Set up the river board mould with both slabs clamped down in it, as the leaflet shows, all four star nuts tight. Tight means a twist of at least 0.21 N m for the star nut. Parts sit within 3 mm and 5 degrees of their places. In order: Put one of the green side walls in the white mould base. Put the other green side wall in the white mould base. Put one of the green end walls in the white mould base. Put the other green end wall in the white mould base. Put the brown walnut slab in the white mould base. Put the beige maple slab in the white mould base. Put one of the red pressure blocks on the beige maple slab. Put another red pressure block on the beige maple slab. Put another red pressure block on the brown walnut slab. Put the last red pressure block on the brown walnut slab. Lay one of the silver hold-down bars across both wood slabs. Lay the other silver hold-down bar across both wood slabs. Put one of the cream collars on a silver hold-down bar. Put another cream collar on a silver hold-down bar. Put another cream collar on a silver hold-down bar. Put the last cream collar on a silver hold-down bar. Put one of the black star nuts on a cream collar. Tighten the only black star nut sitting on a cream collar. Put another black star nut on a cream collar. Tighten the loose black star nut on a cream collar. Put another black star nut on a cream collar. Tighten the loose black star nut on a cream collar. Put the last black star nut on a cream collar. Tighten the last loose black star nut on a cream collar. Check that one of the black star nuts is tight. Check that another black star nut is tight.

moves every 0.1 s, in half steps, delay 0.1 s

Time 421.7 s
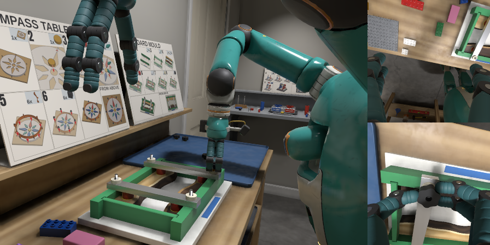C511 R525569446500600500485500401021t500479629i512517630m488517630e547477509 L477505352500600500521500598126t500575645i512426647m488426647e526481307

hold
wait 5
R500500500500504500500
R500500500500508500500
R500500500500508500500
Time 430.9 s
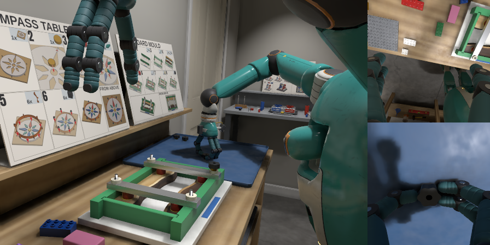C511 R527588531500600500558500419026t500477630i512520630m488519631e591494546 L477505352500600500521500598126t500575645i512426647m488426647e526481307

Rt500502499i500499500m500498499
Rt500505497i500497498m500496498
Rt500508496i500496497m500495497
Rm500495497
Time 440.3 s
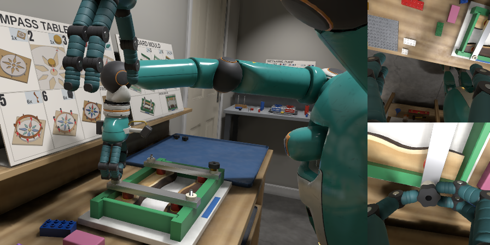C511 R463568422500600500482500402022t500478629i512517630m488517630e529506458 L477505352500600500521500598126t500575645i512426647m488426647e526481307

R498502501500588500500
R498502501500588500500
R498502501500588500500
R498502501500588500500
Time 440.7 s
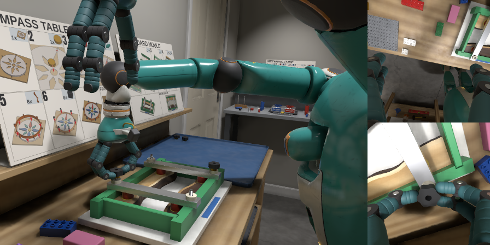C511 R463568422500600500425500434022t500478629i512517630m488517630e529506458 L477505352500600500521500598126t500575645i512426647m488426647e526481307

R498502501500588500500
R498502501500588500500
R498502501500588500500
R498502501500588500500
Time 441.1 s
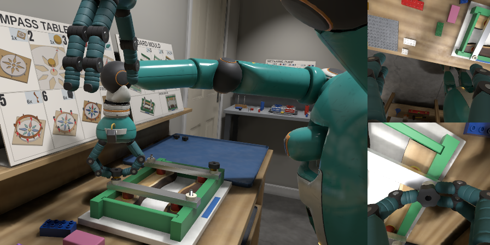C511 R463568422500600500400500496022t500478629i512517630m488517630e529506458 L477505352500600500521500598126t500575645i512426647m488426647e526481307

R498502501500588500500
R499502503499588498500
R499502503499588498500
R500502500500588500500
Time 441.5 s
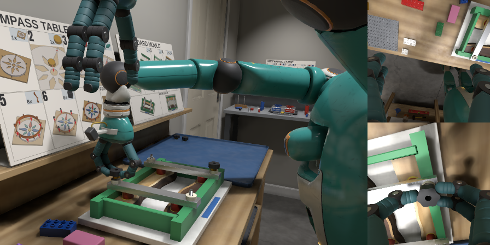C511 R463568422500600500419500559022t500478629i512517630m488517630e528507458 L477505351500600500521500598126t500575645i512426647m488426647e526481307

R500502500500588500500
R500502500500588500500
R500502500502588499500
R500502500500588500500
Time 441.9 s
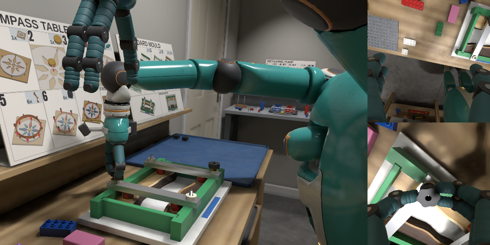C511 R463568422500600500474500596022t500478629i512517630m488517630e528507459 L477505352500600500521500598126t500575645i512426647m488426647e526481307

R500504500500586500500
R500502500500578500500
R500502500500566500500
R500502500500542500500
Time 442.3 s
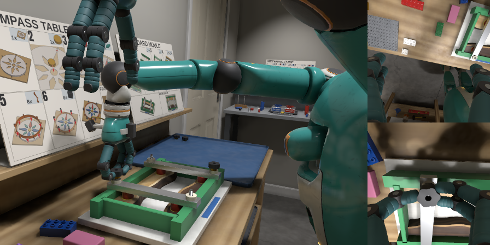C511 R463568422500600500534500594022t500478629i512517630m488517630e528507459 L477505352500600500521500598126t500575645i512426647m488426647e526481307

R500502500500516500500
hold
R500502500499500498500
hold
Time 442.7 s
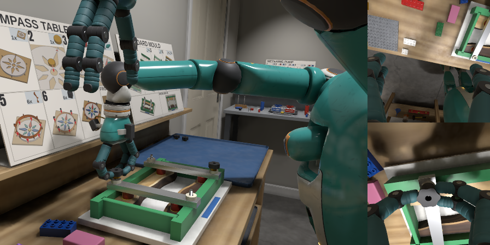C511 R463568422500600500546500589022t500478629i512517630m488517630e528507459 L477505352500600500521500598126t500575645i512426647m488426647e526481307

hold
Rt500506498
Rt500503499i500497499m500498499
Rt500499500i500501500m500501500
Rt500498500i500502500m500502500
Rt500497500i500503500m500503500
Rt500496500i500504500m500504500
Rt500493500i500509500m500509500
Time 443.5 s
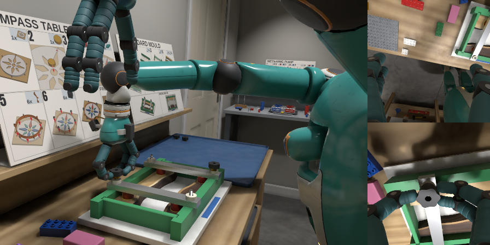C511 R463568422501600500546500589027t500475629i512519630m488519630e528507459 L477505352500600500521500598126t500575645i512426647m488426647e526481307

Rt500495500i500507500
Rt500498500
Rm500502500
hold
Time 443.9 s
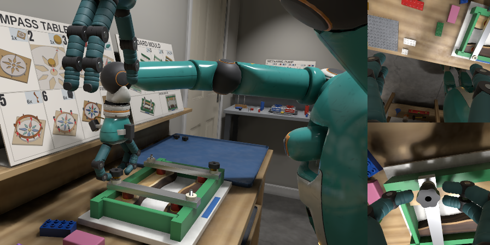C511 R463568422501600500546500589040t500471629i512527630m488527630e528507459 L477505352500600500521500598126t500575645i512426647m488426647e526481307

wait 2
R500502500500494500500
R500502500500486500500
R498502501500470500500
R498500501500454500500
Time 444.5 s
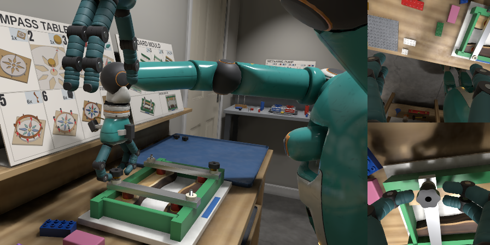C511 R463568422501600500542500591039t500471629i512527630m488527630e528507459 L477505352500600500521500598126t500575645i512426647m488426647e526481307

R500500500500432500500
R502500499500408500500
R502500499500398500500e501496502
R500500500501396502500
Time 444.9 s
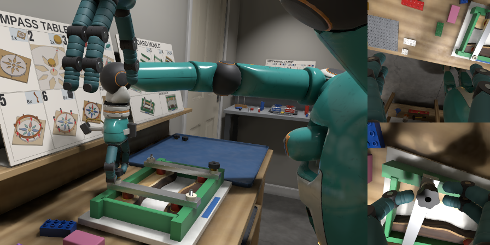C511 R463568422501600500492500600040t500471629i512527630m488527630e528508459 L477505352500600500521500598126t500575645i512426647m488426647e526481307

R498500501498396501500
R500500500499396498500
R500500500500396500500
R500500500498394501500e501496502
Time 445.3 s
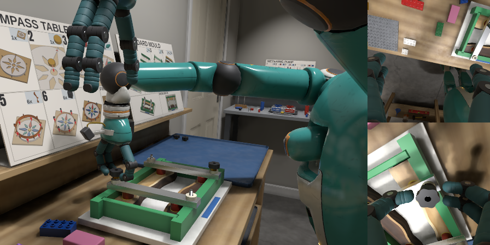C511 R463568422501600500423500563040t500471629i512527630m488527630e528508459 L477505352500600500521500598126t500575645i512426647m488426647e526481307

R500500500498394501500
R500498500500396500500
R501502502500396500500
R500500500500396500500
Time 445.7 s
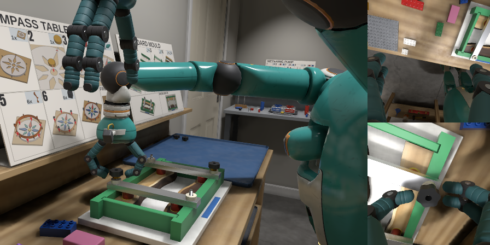C511 R464568422500600500401500488040t500471629i512527630m488527630e528508459 L477505352500600500521500598126t500575645i512426647m488426647e526481307

R500500500500396500500
R499502498500396500500
R500502500500396500500e499496503
R500500500500394500500
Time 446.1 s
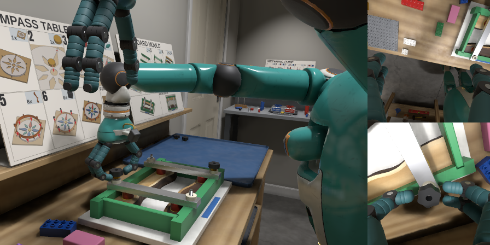C511 R463568422500600500439500421040t500471629i512527630m488527630e528509458 L477505352500600500521500598126t500575645i512426647m488426647e526481307

R498498501498396501500
R500498500498394501500
R503502501500396500500
R500502500500396500500
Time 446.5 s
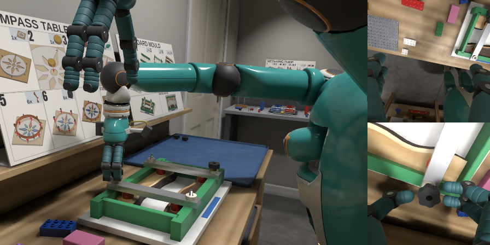C511 R463568422500600499515499401040t500471629i512527630m488527630e528509460 L477505352500600500521500598126t500575645i512426647m488426647e526481307

R499500498500396500500e502496495
R500500500500396500500
R500498500500394500500
R500502500500396500500
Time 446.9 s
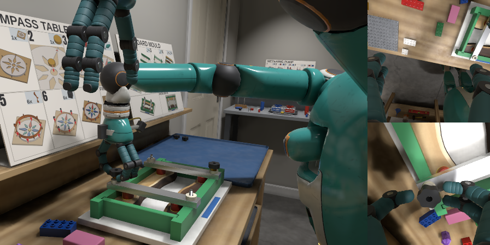C511 R463568422501600500581499442039t500471629i512527630m488527630e528509459 L477505352500600500521500598126t500575645i512426647m488426647e526481307

R500500500500408500500
R499500503500430500500
R500500500498458501500
R500500500498484501500
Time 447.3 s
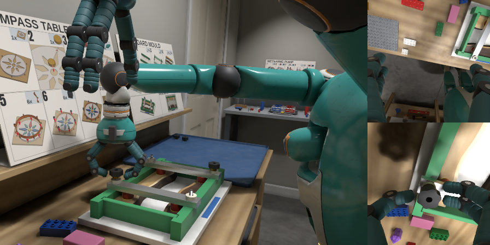C511 R463568422501600500600499506039t500471629i512527630m488527630e528510459 L477505352500600500521500598126t500575645i512426647m488426647e526481307

hold
hold
Rt500503500i500499500m500498500
Rt500506500i500496500m500495500
hold
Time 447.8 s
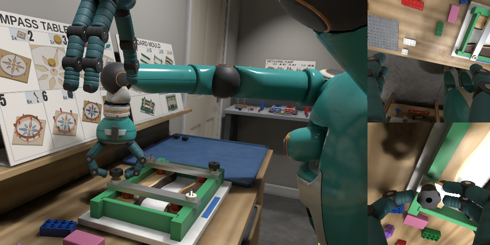C511 R463568422501600499599500513039t500471629i512527630m488527630e528510460 L477505352500600500521500598126t500575645i512426647m488426647e526481307

Ri500496500m500495500
Rt500502500i500496500m500495500
Rt500502500i500496500m500495500
Rt500502500i500496501m500495500
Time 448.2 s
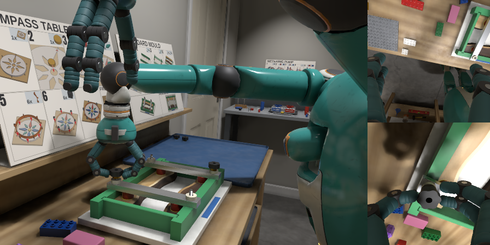C511 R463568422501600499599500513029t500476629i512522630m488522630e528510460 L477505352500600500521500598126t500575645i512426647m488426647e526481307

Rt500497500i500496501m500501500
Ri500496501m500501500
Ri500495500
Rt500502500i500499500m500499500
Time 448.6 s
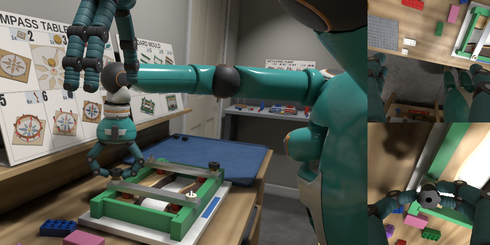C511 R463568422501600499599499513028t500474629i512518631m488521631e528510460 L477505352500600500521500598126t500575645i512426647m488426647e526481307

Rt500506498i500498498m500496498
Rt500508497i500496497m500494497
Rt500507497
R499500498502518499500t500505499m500495499
R499500498502542499500i500496499e503492492
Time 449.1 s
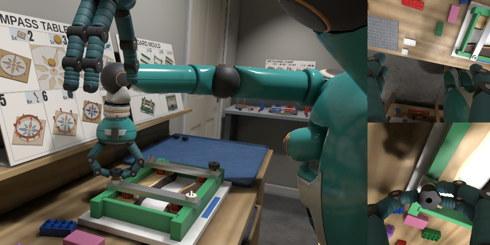C511 R463568422501600499599500513023t500478628i512517630m488519630e528510460 L477505352500600500521500598126t500575645i512426647m488426647e526481307

R499498498500570500500
R500498500500592500500t500505498i500495498m500494498
R500500500500604500500m500493497
R500500500500608500500t500506497i500494497
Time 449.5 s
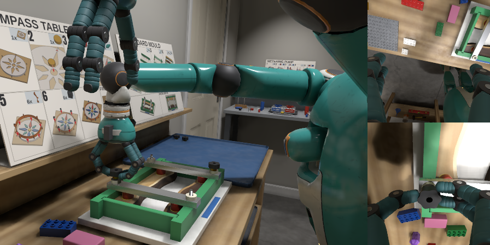C511 R463568422501600500594499465023t500479629i512517631m488520631e528509459 L477505352500600500521500598126t500575645i512426647m488426647e526482307

R499500498500608500500
R497500499500608500500e503494492
R498500501500608500500
R498500501500608500500
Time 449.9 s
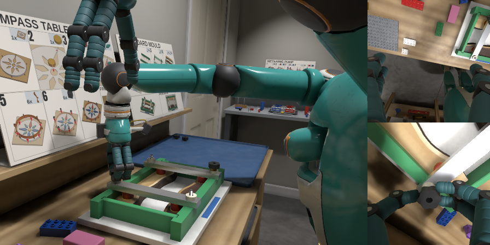C511 R464568422500600499538499408022t500479629i512517630m488519630e528509460 L477505352500600500521500598126t500575645i512426647m488426647e526481307

R496500502500608500500
R496500502502608499500
R496500502500608500500
R496498502500606500500e499492498
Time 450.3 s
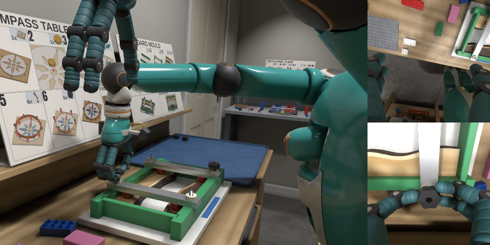C511 R464568422500600500459500409023t500479629i512517630m488519630e528509459 L477505352500600500521500598126t500575645i512426647m488426647e526481307

R497498504500608500500
R497500504500610500500
R497500504500608500500
R498500505500606500500
